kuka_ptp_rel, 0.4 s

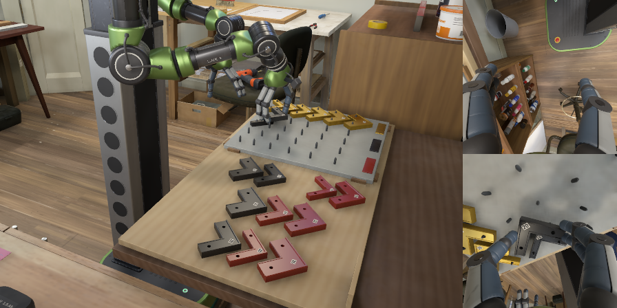R joints -32 -8 114 22 -72 146, 386 15 960, 0 0 -100, -42 -91 0, 68, tips 0 -44 146, 12 39 147, -12 42 147. L joints -11 -51 133 1 -106 -3, 136 203 917, 26 -10 -96, -94 22 -27, 126, tips 0 75 145, 12 -74 147, -12 -74 147. Torso joints 762. Base. Camera 713 -1052 1420, -35 81 -48, 91 41 3

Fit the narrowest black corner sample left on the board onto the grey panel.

R: PTP_REL {A1 0.01, A2 -0.44, A3 -2.09, A4 0.34, A5 2.34, A6 -1.02}
R: GRIP(52.7)
